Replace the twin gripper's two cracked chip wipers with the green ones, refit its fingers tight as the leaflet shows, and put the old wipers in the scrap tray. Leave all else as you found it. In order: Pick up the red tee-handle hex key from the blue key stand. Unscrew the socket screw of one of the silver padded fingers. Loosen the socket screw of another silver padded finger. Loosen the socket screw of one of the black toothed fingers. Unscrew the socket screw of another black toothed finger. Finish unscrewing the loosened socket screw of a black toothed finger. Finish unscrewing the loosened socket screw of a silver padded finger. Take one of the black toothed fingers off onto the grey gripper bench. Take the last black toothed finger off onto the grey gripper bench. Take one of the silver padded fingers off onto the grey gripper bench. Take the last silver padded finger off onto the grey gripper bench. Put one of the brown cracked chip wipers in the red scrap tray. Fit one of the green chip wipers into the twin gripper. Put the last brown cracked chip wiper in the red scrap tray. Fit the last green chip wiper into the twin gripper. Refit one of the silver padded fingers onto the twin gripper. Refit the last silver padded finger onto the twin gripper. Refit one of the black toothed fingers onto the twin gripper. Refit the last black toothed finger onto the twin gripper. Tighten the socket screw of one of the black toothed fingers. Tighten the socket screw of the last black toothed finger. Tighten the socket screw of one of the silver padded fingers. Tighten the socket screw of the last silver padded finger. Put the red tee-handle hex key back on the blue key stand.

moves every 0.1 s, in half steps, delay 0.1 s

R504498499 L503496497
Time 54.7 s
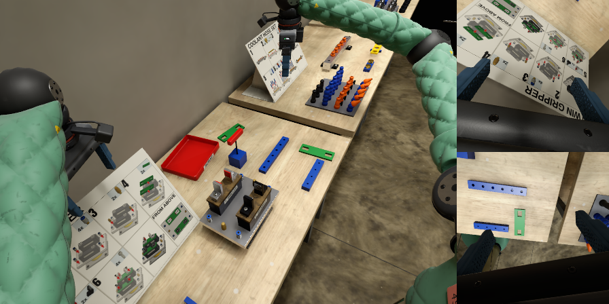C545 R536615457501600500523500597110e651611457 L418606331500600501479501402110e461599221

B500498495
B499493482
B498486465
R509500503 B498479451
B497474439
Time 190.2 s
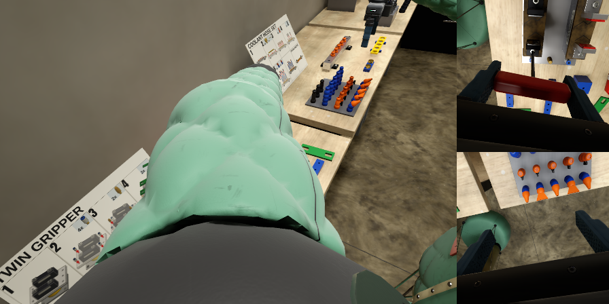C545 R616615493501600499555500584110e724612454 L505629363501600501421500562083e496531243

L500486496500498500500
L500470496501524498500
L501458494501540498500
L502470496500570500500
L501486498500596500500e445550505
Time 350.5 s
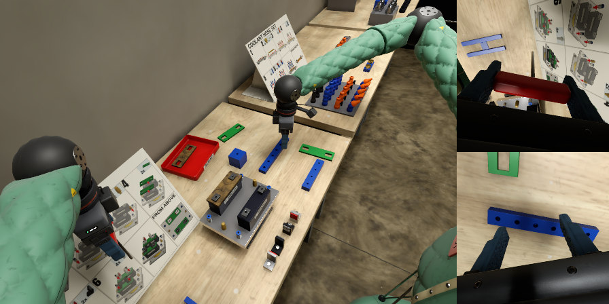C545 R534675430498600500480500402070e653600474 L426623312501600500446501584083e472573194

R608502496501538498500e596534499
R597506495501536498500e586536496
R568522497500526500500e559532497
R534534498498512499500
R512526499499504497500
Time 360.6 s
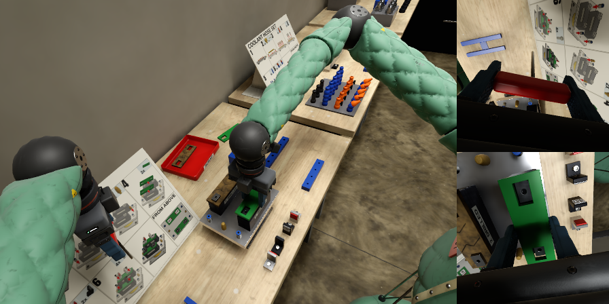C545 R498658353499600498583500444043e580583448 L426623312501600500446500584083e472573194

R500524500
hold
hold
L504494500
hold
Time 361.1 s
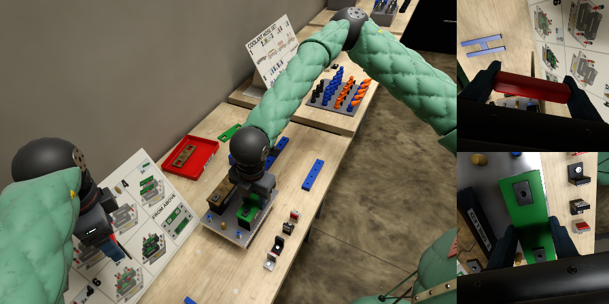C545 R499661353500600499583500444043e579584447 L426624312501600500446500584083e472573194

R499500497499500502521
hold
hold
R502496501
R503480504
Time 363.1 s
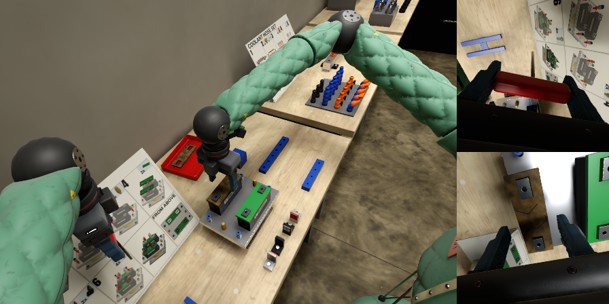C545 R478656367499600499583500444064e576585446 L426623312501600500446500584083e472573194

R504532502
R504518502
hold
hold
R503496499500500500460
R503498499500500500460
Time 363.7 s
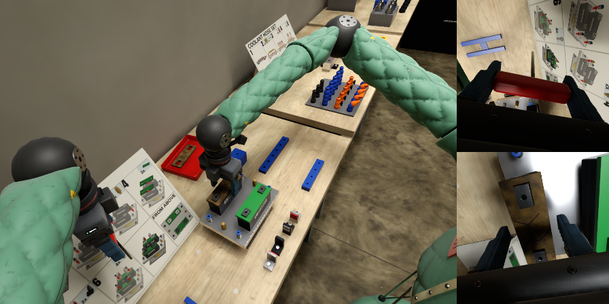C545 R478662367499600499583500444064e576589447 L426623312501600500446500584083e472573194

R502498501500500500460
R504498502500500500460
R502496501502500501460
R502496501502500501490
R502494501500500500490
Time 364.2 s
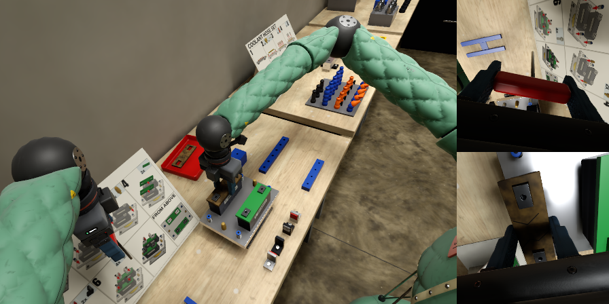C545 R478662367499600499583500444043e575589447 L426623312501600500446500584083e472573194

R502486501500500500490
R502476501
R502468501
R504466502499500502500e498490495
R504476502
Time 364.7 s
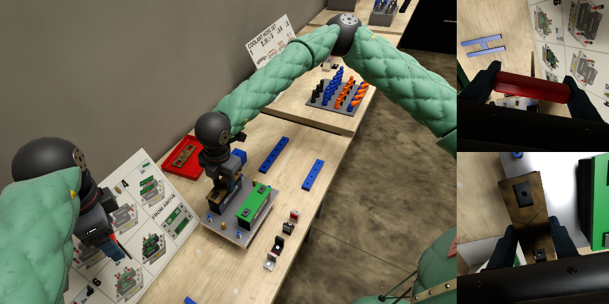C545 R478658367499600500583500444043e576587446 L426623312501600500446500584083e472573194

hold
R502496501
hold
hold
hold
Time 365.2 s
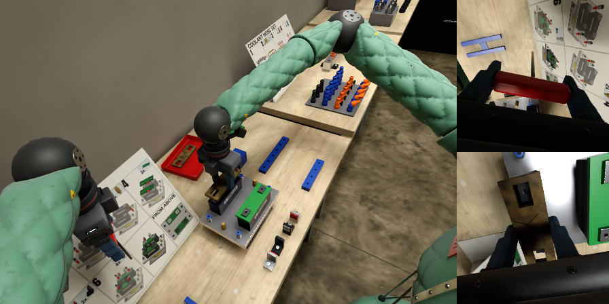C545 R478655368499600499583500444043e577585446 L426624312501600500446500584083e472573194

R492494521500498500500
R480490542500496500500
R469490567500496500500
R464494581500494500500
R460506590500494500500
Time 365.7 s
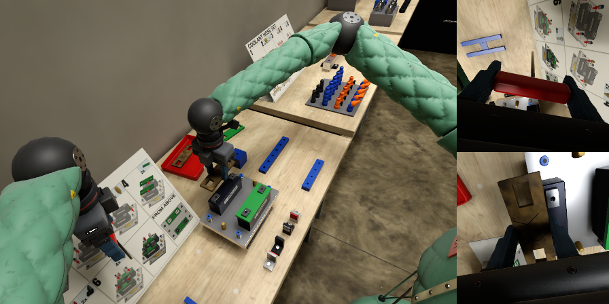C545 R473654378499600499584500446043e578587448 L426624312501600500446500584083e472573194

R458520591499494502500e492532507
R457530588501494503500
R456536590501494503500
R457538586500494500500
R460536585500494500500
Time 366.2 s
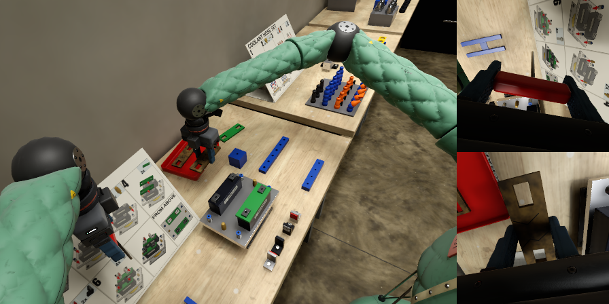C545 R461662401499600498587500452043e578594451 L426623312501600500446500584083e472573194

R461536583499494502500
R461540583501494503500
R462540577501494503500e469540490
R462542575e465540486
R474540552499496502500
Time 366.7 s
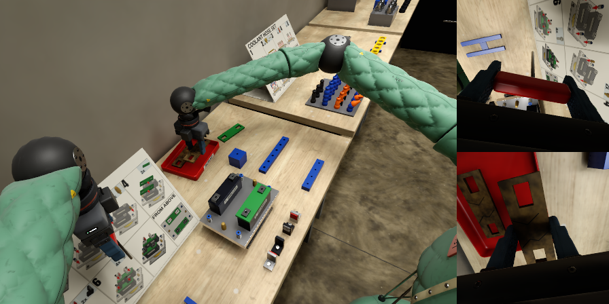C545 R450672423499600498590500456043e575604452 L426623312501600500446500584083e472573194

R486538529
R496522514
hold
hold
hold
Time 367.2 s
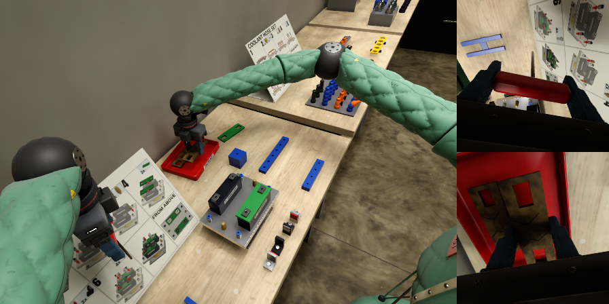C545 R447679429498600497591500458043e572609451 L426623312501600500446500584083e472573194

hold
hold
R502514501
R502530501
R504542500
R504538500
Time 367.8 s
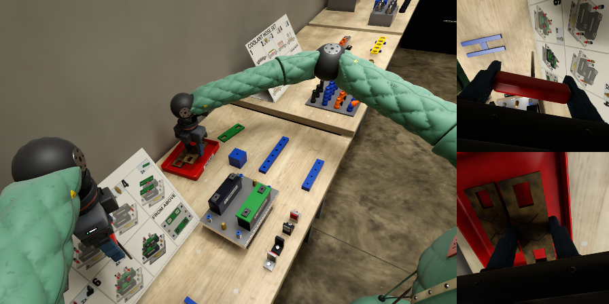C545 R447683429499600497591500458043e572611451 L426623312501600500446500584083e472573194

R506532501
R504522500
hold
hold
R502498501
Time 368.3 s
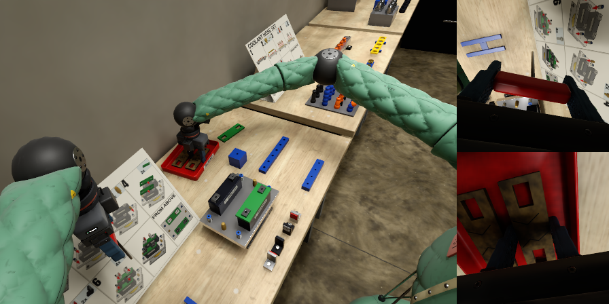C545 R447690429499600497591500458043e572615452 L426623312501600500446500584083e472573194

hold
R504498502500500500514
R504498502500500500508
hold
hold
hold
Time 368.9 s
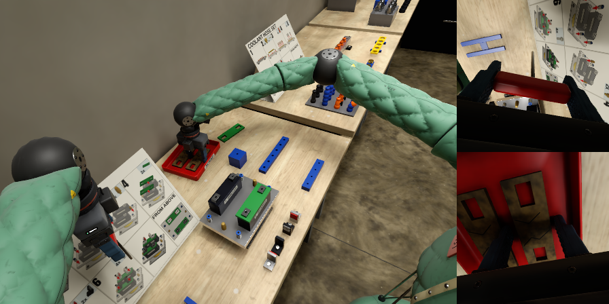C545 R447690429499600497591500457051e572615452 L426623312501600500446500584083e472573194

hold
R503494499
R503472499
R504444500
R515420511502504501500e500470496
R529414527500508500500e518462504
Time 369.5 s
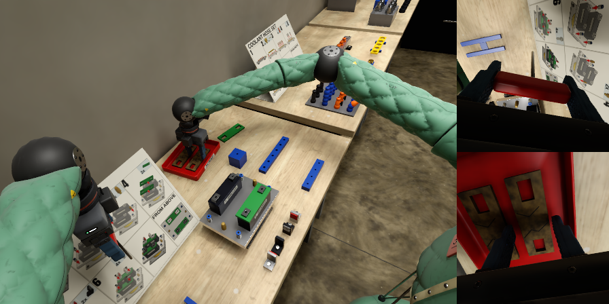C545 R448683429499600498590500457051e572613452 L426624312501600500446500584083e472573194

R548440553500514500500e535478519
R565478573500520500519
R572498582501524498500
R571502584501524498500
R572502582501524498500
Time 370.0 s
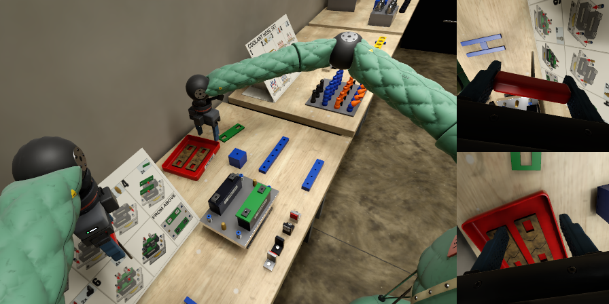C545 R462674445499600499582500443070e586606459 L426623312501600500446500584083e472573194

R573500581500524500500e557508529
R572500578500522500500e554506526
R566506571500520500500e545510521
R546524548501514498500
R521534525
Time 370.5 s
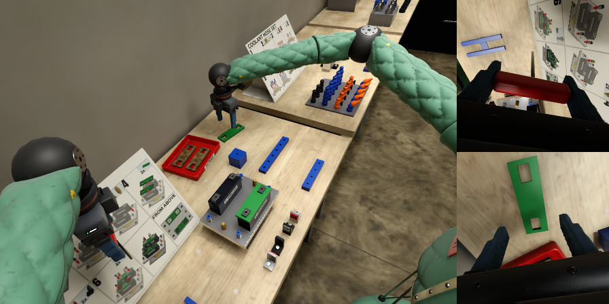C545 R479676465499600499569500428070e605606468 L426623312501600500446500584083e472573193

R507526508500502500500
hold
hold
hold
hold
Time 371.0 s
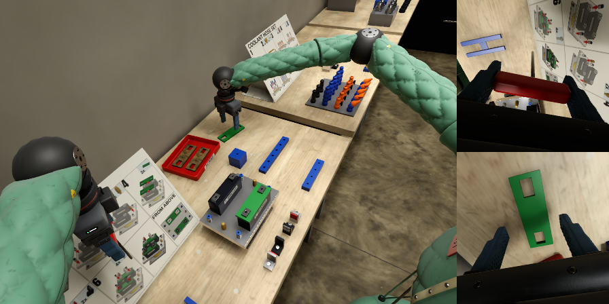C545 R481680467499600499568500427070e607609469 L426623312501600500446500584083e472573194

hold
R501498498
hold
R501496498
hold
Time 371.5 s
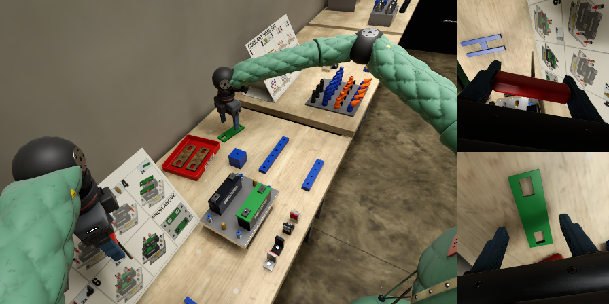C545 R480680467499600499568500427070e607609469 L426623312501600500446500584083e472573194

hold
R504514500
R506530501
R506538501
R503536499
R504530497
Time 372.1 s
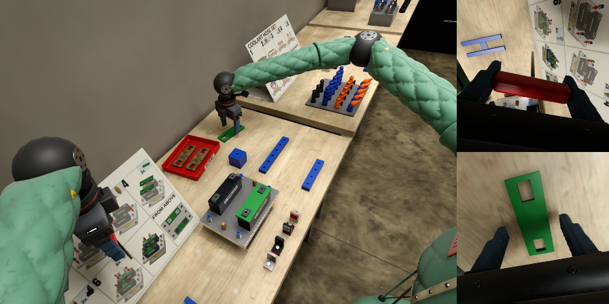C545 R481687467499600499568500427070e607611469 L426623312501600500446500584083e472573194

R504520497
R503510499
hold
hold
R503496499500500500460
R503496499500500500460
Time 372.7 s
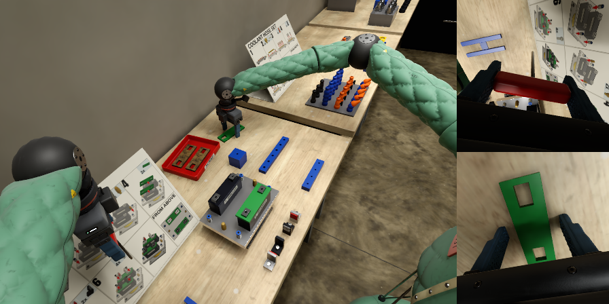C545 R481691467499600499568500427070e607614470 L426623312501600500446500584083e472573193

R503496499500500500460
R502498501500500500460
R502498501502500501460
R503498499502500501490
R503496499500500500490
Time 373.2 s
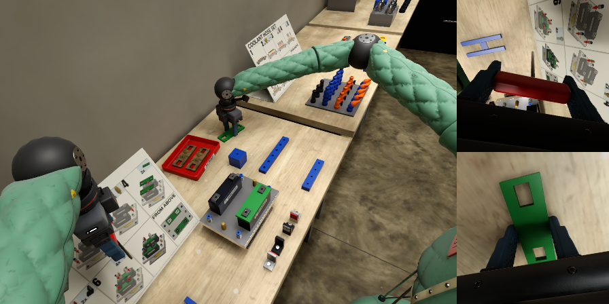C545 R481691467499600500568501427043e607613470 L426623312501600500446500584083e472573193

R502486501500500500490
R502474501
R503466499
R503470499
R503480499
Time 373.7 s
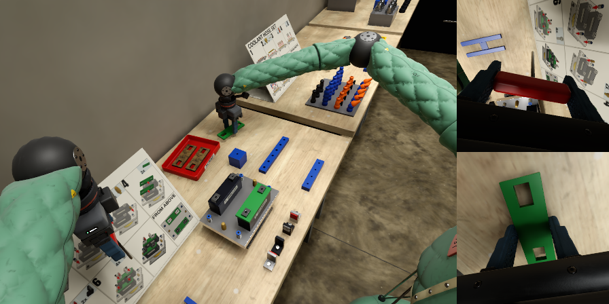C545 R481686467499600500568501427043e607612470 L426623312501600500446500584083e472573193

hold
hold
hold
R502472492500498500500e484490492
R501448478
R501438445500496500500
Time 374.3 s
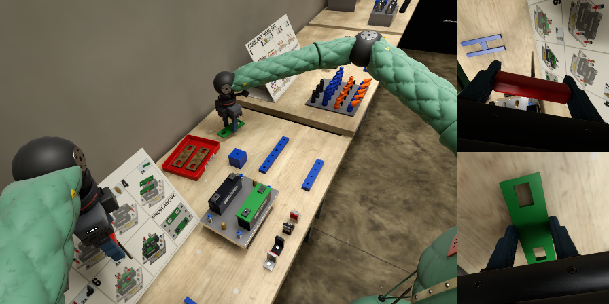C545 R481684466499600500569500427043e607610469 L426624312501600500446500584083e472573193

R503450418500494500500
R500458401500494500500
R499464398498494499500e467484485
R498464395498494499500e465478481
R499460394500494500500
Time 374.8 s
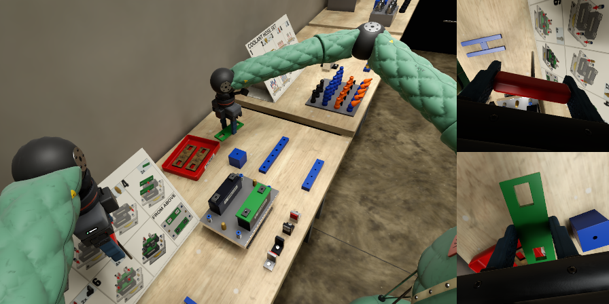C545 R481671446499600500572501431043e606603467 L426623312501600500446500584083e472573193

R499460394500494500500
R497458399498492499500
R498458402498492499500
R501458403500494500500e459476474
R501460403500494500500e458474472
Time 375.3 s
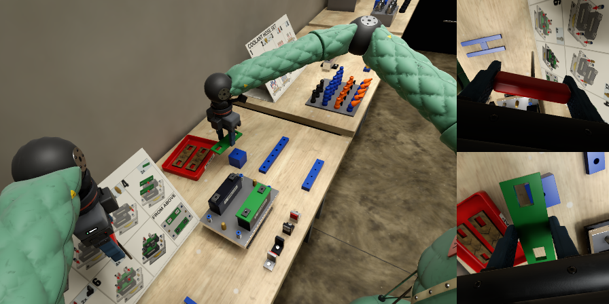C545 R479662418499600500576500435043e598596462 L426623312501600500446500584083e472573194

R501460399500494500500e453476469
R501468399498494499500e451482468
R502472397497492501500
R499476394499492502500
R497480388500494500500
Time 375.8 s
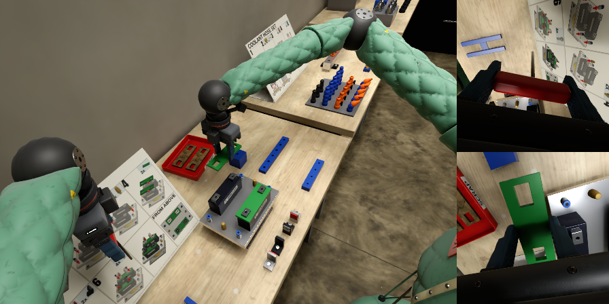C545 R479653392499600499580500440043e589588455 L426624312501600500446500584083e472573194

R499488398500494500500
R502498415498494499500e452496466
R504514444
R506526474
R504520495
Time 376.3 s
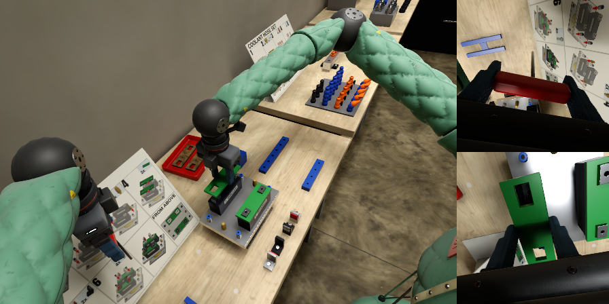C545 R478652368500600500583500444043e577584446 L426623312501600500446500584083e472573194

hold
hold
hold
R503496499
hold
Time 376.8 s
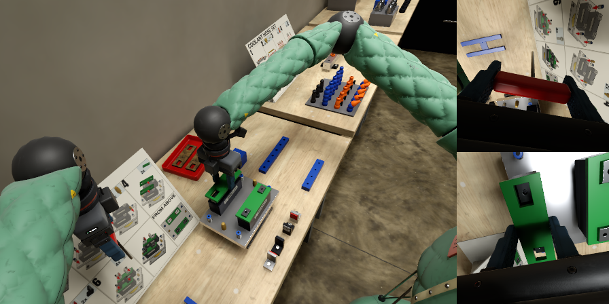C545 R478655367500600499583500444043e577586446 L426623312501600500446500584083e472573194

R504496502
hold
hold
hold
R501506498501498503500
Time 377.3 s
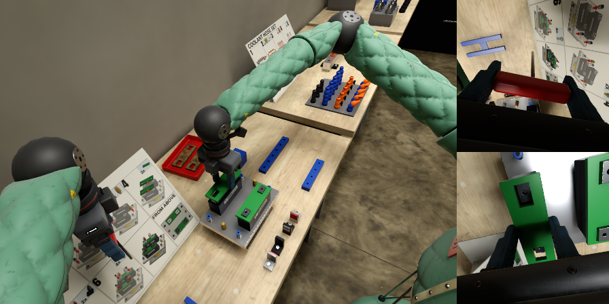C545 R478655367500600499583500444043e577586446 L426623312501600500446500584083e472573194

R501514498
R501512498499500502500
hold
R504498500
hold
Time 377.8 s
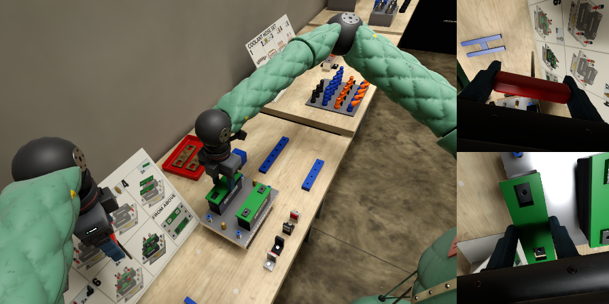C545 R478657367499600499583501444043e576587447 L426623312501600500446500584083e472573194

R504500502
R501500503
R499500502
R498500499
R501502498
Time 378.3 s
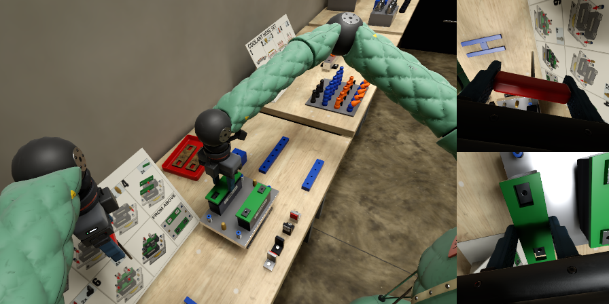C545 R478657367499600499583500444043e576587447 L426623312501600500446500584083e472573194

R504506500
R504514502
R504524502
R504526502
hold
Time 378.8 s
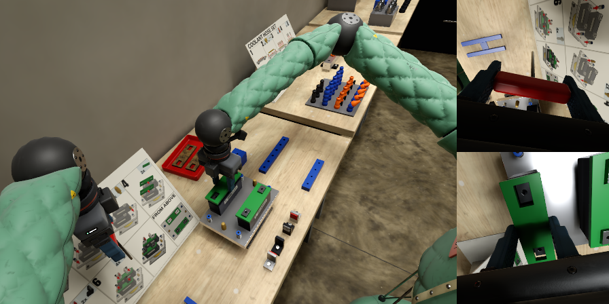C545 R478657367498600499583501444043e576587447 L426623312500600500446500584083e472573194

hold
R504516502
R504504502
R504494500
R504486500
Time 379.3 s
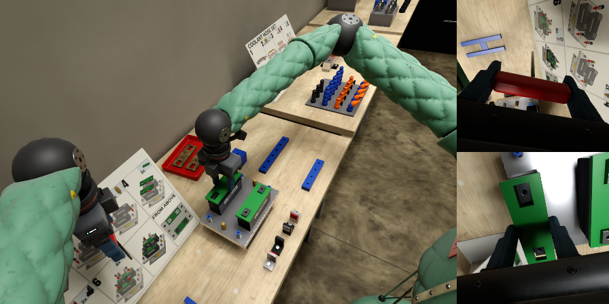C545 R478657367498600499583501444043e576588447 L426624312501600500446500584083e472573194

R504484500
hold
hold
hold
hold
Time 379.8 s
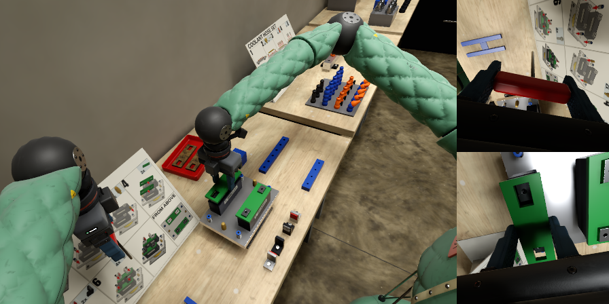C545 R478655367498600499583501444043e577587447 L426623312501600500446500584083e472573194

hold
hold
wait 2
R504504502
R504510502
R504508500
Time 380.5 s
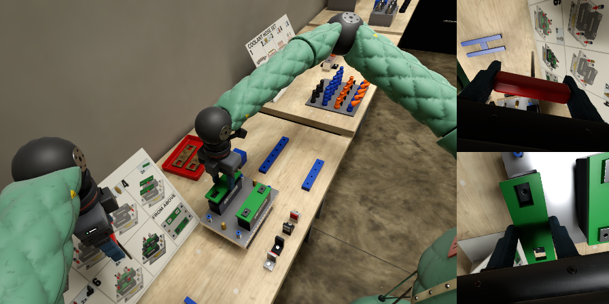C545 R478656367498600499583501444043e577587447 L426623312501600500446500584083e472573194

R503502499499500502500
R504500502
hold
R503500504
R500498504
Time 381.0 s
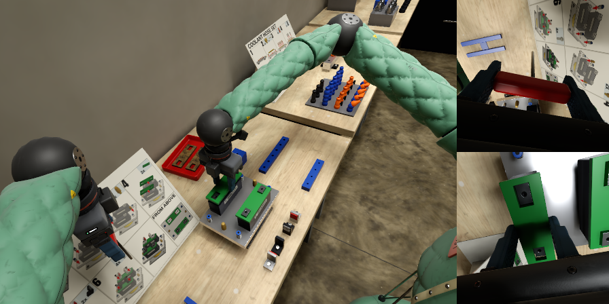C545 R478657367498600499583501444043e577588447 L426623312501600500446500584083e472573194

R499496502
R498498499e488502492
R501498498
R503500499
R504508500
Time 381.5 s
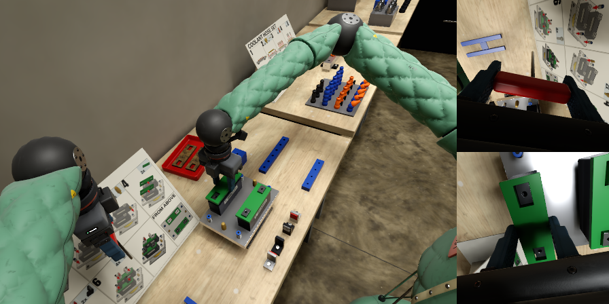C545 R478658367498600498583501444043e577587447 L426623312501600500446500584083e472573194

R504516500
R503512499
hold
hold
R502498501500500500521
hold
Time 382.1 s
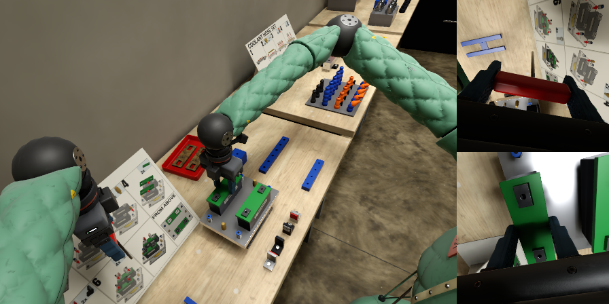C545 R478660367498600499583501444043e576589447 L426623312501600500446500584083e472573194

hold
hold
hold
hold
R505482498500498500500
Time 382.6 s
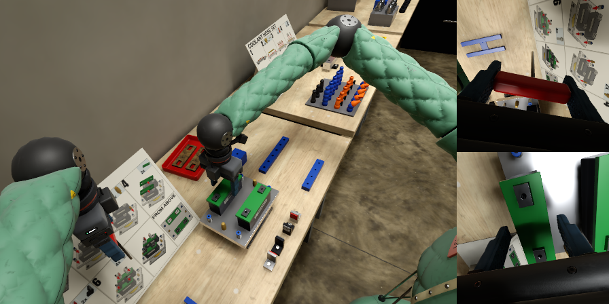C545 R478661367498600499583501444064e576589447 L426624312501600500446500584083e472573194

R506458496500496500500
R512446488500486500500
R520454476500474500500
R525474470500466500464
R524488467500462500500e487506494
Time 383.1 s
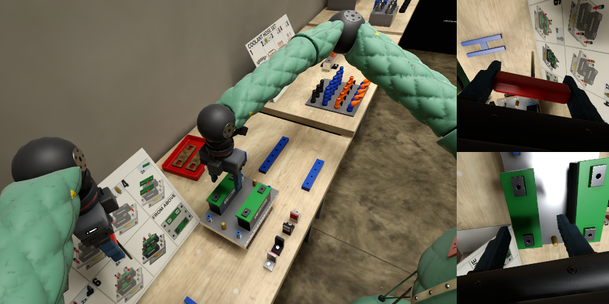C545 R481651364498600499590501456064e577586447 L426623312501600500446500584083e472573194

R524498467500462500500e486508493
R528502464500462500500
R530502463500462500500
R532500464500462500500
R532500464500462500500
